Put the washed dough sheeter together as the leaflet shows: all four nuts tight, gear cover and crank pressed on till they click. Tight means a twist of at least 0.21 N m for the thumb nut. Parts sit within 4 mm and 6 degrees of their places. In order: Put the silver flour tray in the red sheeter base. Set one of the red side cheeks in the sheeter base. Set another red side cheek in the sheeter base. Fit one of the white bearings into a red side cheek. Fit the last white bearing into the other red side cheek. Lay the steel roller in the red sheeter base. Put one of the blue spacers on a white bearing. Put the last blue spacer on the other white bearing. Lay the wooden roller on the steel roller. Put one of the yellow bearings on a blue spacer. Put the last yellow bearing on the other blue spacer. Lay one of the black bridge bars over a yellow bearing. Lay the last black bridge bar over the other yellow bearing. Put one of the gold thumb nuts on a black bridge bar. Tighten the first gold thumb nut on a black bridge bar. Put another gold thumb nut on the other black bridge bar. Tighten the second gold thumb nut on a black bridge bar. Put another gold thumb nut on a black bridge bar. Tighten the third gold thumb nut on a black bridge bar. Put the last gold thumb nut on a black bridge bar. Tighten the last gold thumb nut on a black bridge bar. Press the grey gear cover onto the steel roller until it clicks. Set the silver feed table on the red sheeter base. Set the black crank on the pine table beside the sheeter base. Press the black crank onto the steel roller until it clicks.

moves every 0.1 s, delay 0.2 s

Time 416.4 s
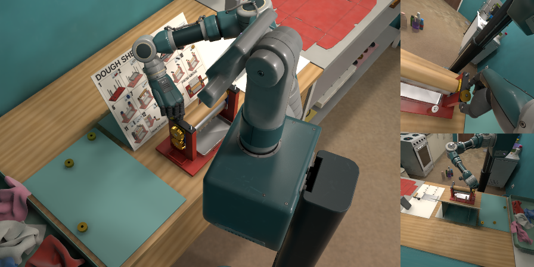C553 R477759464500600499559499419023t514521624i515573625m507544573r490541563l478540557e535688486

Rr500500502l501499501
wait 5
R500499499500499500500
hold
R500499499500499500500
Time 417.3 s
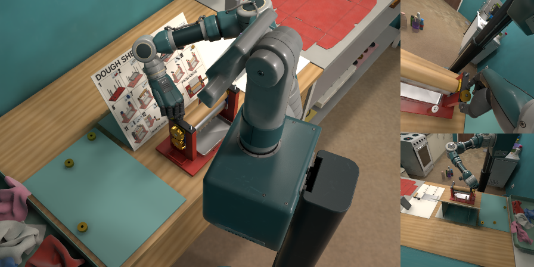C553 R477759464500600499559499419023t514521624i515573626m507544574r490540566l479539560e535688486

R500499499
hold
R499500498
hold
hold
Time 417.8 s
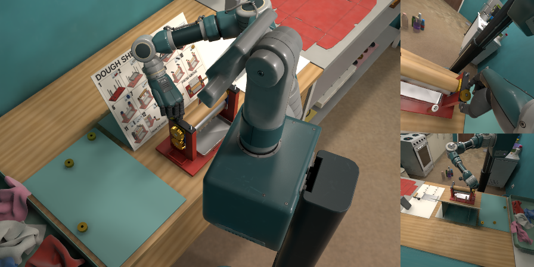C553 R477759464500600499560499420023t514521624i515573626m507544574r490540566l479539560e535688486

R500499499
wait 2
Ri500499500
Rt501504501i500494500
hold
Rt500505500i500494500
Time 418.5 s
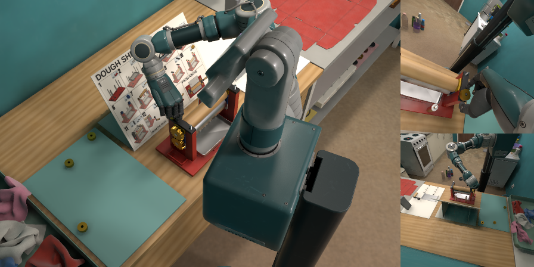C553 R476759464500600499560499420022t514521624i515572626m507544574r490540566l479539560e534688486

Rt500506500i500499500
Rt500506499
Rt500501499i500497499
Rt501505498i501491498r500500499
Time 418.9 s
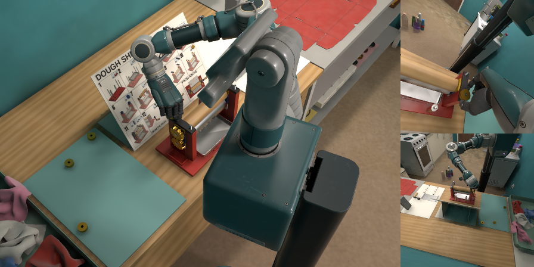C553 R476759464500600499560499420015t515526625i515569626m507544574r490540566l479539560e534688486

Rt501509498i502486497m500500497r500500497l500500498
Rt501513497i502484496
Rm500500497r500500497l501500497
Rt501508498i501489497m500500497r500500497
Rt501507499i501491498m500500497r500500497l501501497
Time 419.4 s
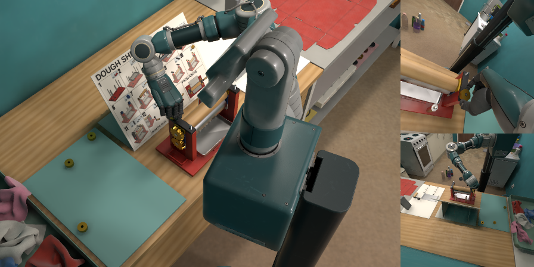C553 R476759464500600499560499420013t515527624i515567626m507544572r490540564l479539558e534688486

Rt501508498i501489497m500500497r500500497
Rt501510498i501488497m500500497r500500497l500500498
Rt502511497i502486496m500500497l500500498
Rt501513497i502485496m500500497r500501497l500500498
